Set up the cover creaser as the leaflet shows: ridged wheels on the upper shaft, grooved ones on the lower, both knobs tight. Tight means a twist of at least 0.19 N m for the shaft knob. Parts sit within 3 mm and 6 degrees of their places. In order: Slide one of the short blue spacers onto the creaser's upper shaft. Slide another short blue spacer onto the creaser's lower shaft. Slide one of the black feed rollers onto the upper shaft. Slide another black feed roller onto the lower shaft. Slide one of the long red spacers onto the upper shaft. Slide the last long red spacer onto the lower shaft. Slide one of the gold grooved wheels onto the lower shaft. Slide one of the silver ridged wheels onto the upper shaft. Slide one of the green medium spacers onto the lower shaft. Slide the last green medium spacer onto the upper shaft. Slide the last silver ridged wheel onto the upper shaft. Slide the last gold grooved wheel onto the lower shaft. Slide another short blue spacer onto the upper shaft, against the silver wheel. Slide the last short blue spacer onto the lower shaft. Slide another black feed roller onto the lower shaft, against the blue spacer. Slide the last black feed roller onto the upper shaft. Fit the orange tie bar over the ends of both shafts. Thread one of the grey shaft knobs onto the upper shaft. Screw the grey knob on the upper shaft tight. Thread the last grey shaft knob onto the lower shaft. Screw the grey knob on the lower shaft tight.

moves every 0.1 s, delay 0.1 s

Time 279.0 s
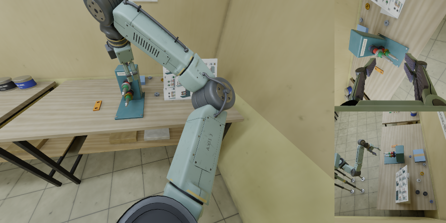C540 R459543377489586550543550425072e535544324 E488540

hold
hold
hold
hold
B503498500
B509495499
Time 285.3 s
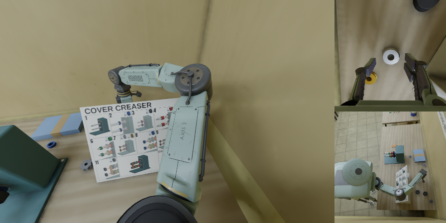C540 R447612377500600500545500410072e520537326 E488540

R500501500
hold
hold
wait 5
R500501500
R500506500
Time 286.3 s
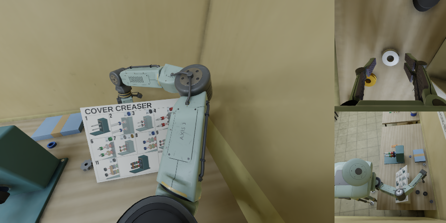C540 R447612377500600500545500411072e521537326 E488540

R499515500e502513506
R498521499e504522509
R498519499
R499510500e502512505
hold
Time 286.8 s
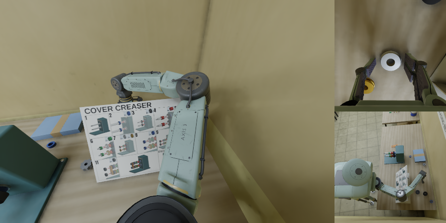C540 R446620377500600500545500411072e522544329 E488540

hold
hold
R500500499500500500470
hold
R500500500
hold
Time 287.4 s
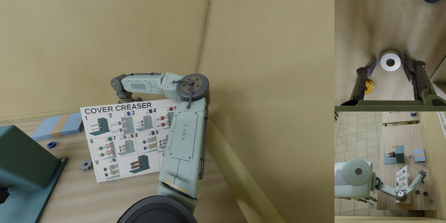C540 R446620376500600500545500411062e522544329 E488540

hold
hold
hold
hold
hold
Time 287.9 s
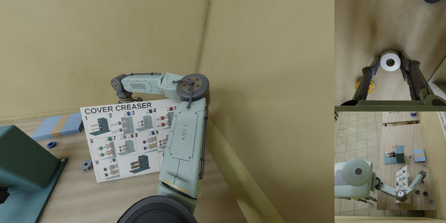C540 R446620376500600500545500411052e522544329 E488540

hold
R500499500
R499492502501500500500
R499477506504499501500
R499458509507497503500e508491493
R500440511510497504500e512489491
R502424511513497504500e514486488
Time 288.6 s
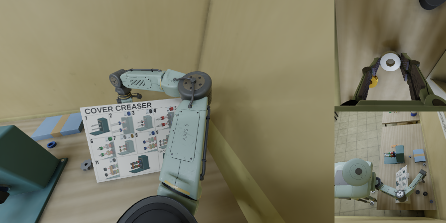C540 R446608379497600507547507412052e525541326 E488540

R505414509516497503500e514482485
R509410505517497503500e514481483
R513407501517498503500e514480482
R516412496516498502500e513482483
R516422492515499502500
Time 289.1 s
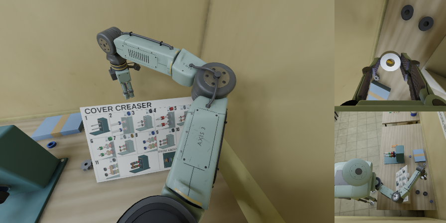C540 R450563382490594534549534420052e532532318 E488540

R514440491512500501500e509488487
R511456492509500501500
R506474495
R502490498502500500500
hold
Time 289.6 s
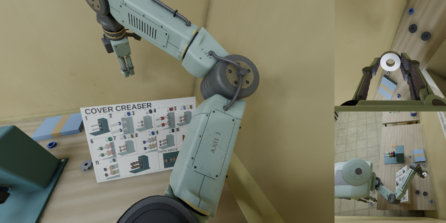C540 R456539378488587548549547427052e535528313 E488540

hold
hold
B499500500
B495502501
B489505502
B481508503
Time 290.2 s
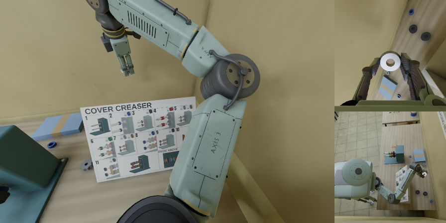C540 R456540378488587549549548427052e535528312 E488540

B473511504
B465515505
B459518506
B453520508
B448521509
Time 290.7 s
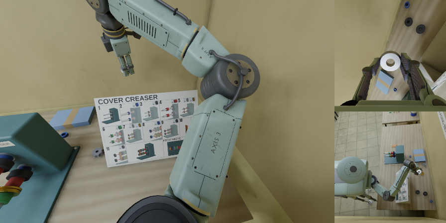C540 R456540378488587549549548427052e535528313 E488540

B444523509
B440525509
B436527510
B431529511
B431529511
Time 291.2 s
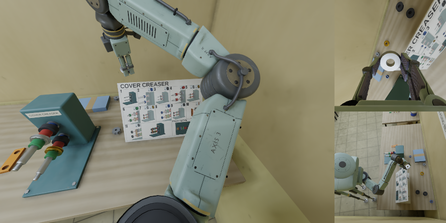C540 R456540378488587549549548427052e534528309 E488540

B430529511
B432528511
B433528511
B435527511
B437526510
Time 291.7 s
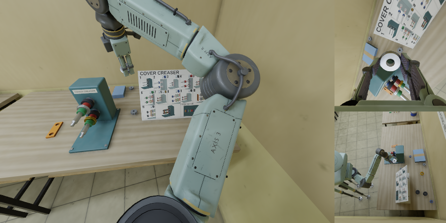C540 R456539378488586549549548427052e534528310 E488540

B441524510
B444523509
B451521508
B455519507
B463516506
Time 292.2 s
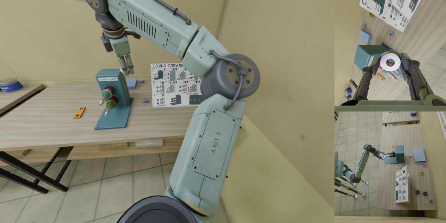C540 R456539378488586549549548427052e535528311 E488540

B470513505
B476510504
B484506502
B492503501
hold
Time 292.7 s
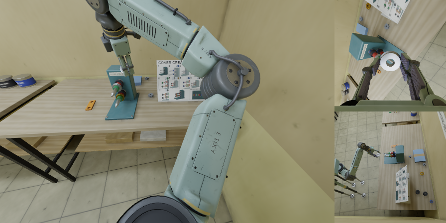C540 R456539378488586549549548427052e535528314 E488540

hold
hold
hold
hold
hold
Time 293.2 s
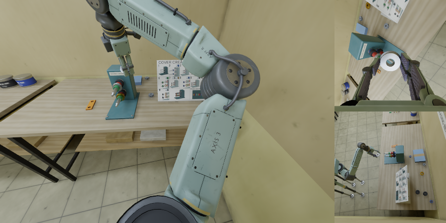C540 R456539378488587549549548427052e535528313 E488540

R499503499502499498500
R497507499505498495500e500506505
R494512498508496492500e499511509
R492514498510495491500e498514511
R491515497511494490500e498515511
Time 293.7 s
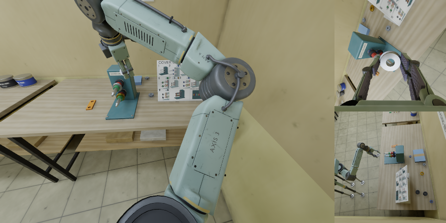C540 R454544378494582557557549435052e535531316 E488540

R492514497512494489500e497515512
R492515497512494489500e497514511
R492515497511495490500
R491515496511495490500
R491515496511495489500
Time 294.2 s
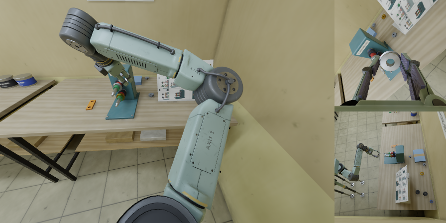C540 R449553376502568574574549453052e534536320 E488540

R490515496511494489500e495505505
R490515496511494490500e493511510
R490516496511495490500
R490516496511495490500
R491515497511494489500e493506506
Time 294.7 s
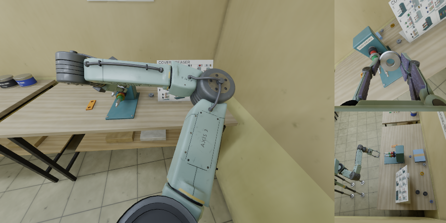C540 R444561374506551586586541470052e531538323 E488540

R491515497511494489500e492513510
R491515497511494490500
R490515496512495490500
R490514496512495490500
R490515497511495489500e489504506
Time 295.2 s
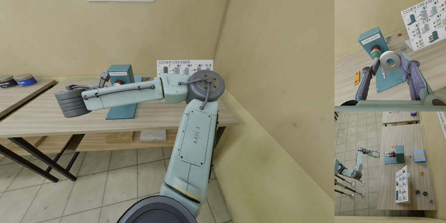C540 R439568373505533594594530485052e526540325 E488540

R490515497511494489500e489512509
R489515497511494489500
R483515499511494490500
R478516501511495490500e475509511
R472517504511495490500e471518514
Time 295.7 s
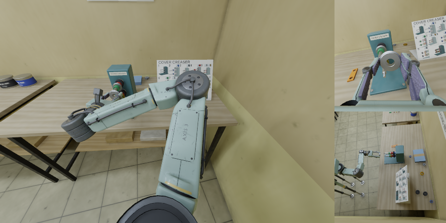C540 R432576372499513599599513499052e517543330 E488540

R470518506511495490500
R476513505509496492500
R485507502505497495500
R493503501502498498500
hold
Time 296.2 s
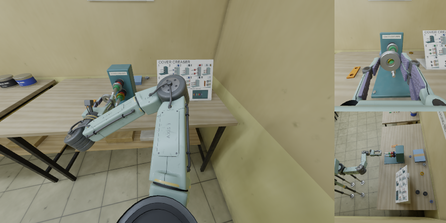C540 R421581374494500600600501506052e506547333 E488540

hold
hold
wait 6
R502500502501500499500
R504500503
R505500504
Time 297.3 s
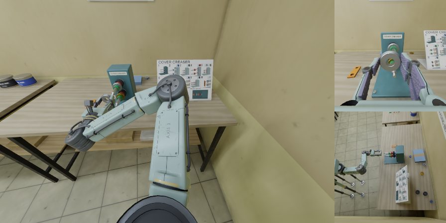C540 R422582375494500600600500506052e507547333 E488540

R504499503
R504499504
R504500504
R504500505500499500500e508504501
R503500505
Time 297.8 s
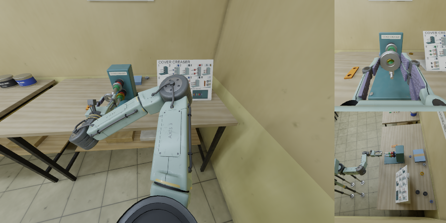C540 R424582377494500600600500506052e510547333 E488540

R503500505e507507501
R501500506
R500500507e504508502
R500499506
R500500506
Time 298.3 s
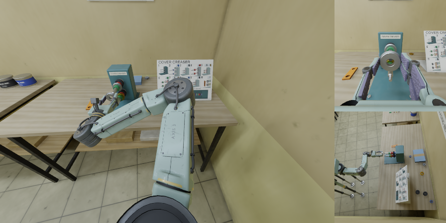C540 R425582380493500600600500507052e512551333 E488540

R500500506
R500500506
R500500506
R500500506
R500500506
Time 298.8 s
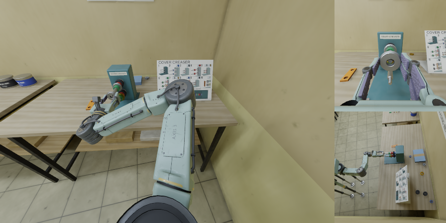C540 R425582383493500600600500507052e513551334 E488540

R500499506
R500499506
R500500506
R500500506
R500500506
